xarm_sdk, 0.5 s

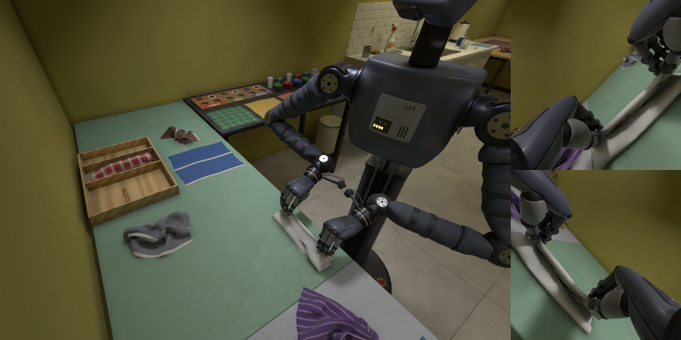R 334 -178 58, 49 -13 -86, 87 3 49, 0, tips 15 40 125, 22 51 126, 4 50 125, -13 47 122, -28 49 110. L 388 -13 57, 49 -13 -86, -76 41 -49, 0, tips 14 -37 126, 20 -49 125, 3 -47 126, -13 -47 122, -28 -49 110. Base. Camera 890 148 732, -59 -53 -61, -68 74 2
right.set_servo_cartesian([334.0, -177.9, 58.1, 150.5, 7.5, 87.9])
right.set_gripper_position(0)
right.move_thumb(14.7, 40.3, 125.0)
right.move_index(21.7, 51.4, 126.0)
right.move_middle(3.9, 49.9, 125.1)
right.move_ring(-12.9, 47.1, 121.9)
right.move_little(-27.6, 49.5, 109.6)
left.set_servo_cartesian([387.7, -13.0, 57.4, -150.2, 6.1, -114.9])
left.set_gripper_position(0)
left.move_thumb(14.1, -37.1, 125.8)
left.move_index(20.3, -49.4, 125.3)
left.move_middle(3.2, -46.5, 125.5)
left.move_ring(-12.6, -47.1, 121.8)
left.move_little(-27.6, -49.1, 109.5)
base.move(0.0, 0.0, 0.0)

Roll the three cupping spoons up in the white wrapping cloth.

right.set_servo_cartesian([327.2, -176.0, 53.8, 149.0, 8.0, 87.7])
right.move_thumb(17.8, 63.5, 115.3)
right.move_index(19.7, 37.7, 119.7)
right.move_middle(4.8, 44.6, 122.9)
right.move_ring(-13.0, 47.0, 121.9)
right.move_little(-27.6, 49.4, 109.6)
left.set_servo_cartesian([381.5, -11.5, 52.2, -148.7, 6.7, -114.8])
left.set_gripper_position(1)
left.move_thumb(17.8, -63.3, 115.9)
left.move_index(19.8, -37.5, 120.1)
left.move_middle(4.4, -40.9, 122.6)
left.move_little(-27.5, -49.1, 109.5)
